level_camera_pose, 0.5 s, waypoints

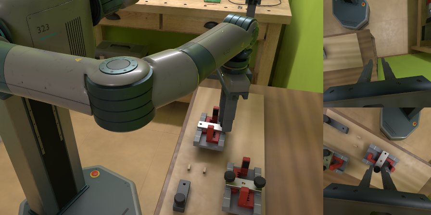R 170 525 649, 0 100 0, -8 0 100, 32. L 297 422 1022, 0 100 0, 25 0 97, 33. Base. Camera 608, 0 59 81, 100 1 0
R542631412500600500492500600032 L574605505500600500525500597033 B500500500

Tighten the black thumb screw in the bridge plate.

R542631412500600500491500600020
